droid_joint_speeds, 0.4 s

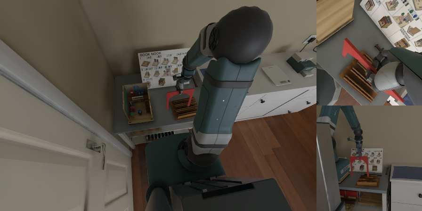R joints 10 19 125 35 -15, 410 -57 1011, -58 -6 -81, 81 7 -58, 1, tips 21 63 112, 23 78 99, 4 80 105. Torso joints 718. Base. Head -10 61. Camera 5 162 1652, 48 -8 -87, -17 -99 0

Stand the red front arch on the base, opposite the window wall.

[-0.52, -0.31, 0.50, -0.23, 0.56, 1.00, 0.000, 0.000, 0.000, 0.000, 0.000, 0.000, 0.000, 0.000, 0.000, 0.000, 0.000, 0.000, 0.000, 0.00, 0.00]
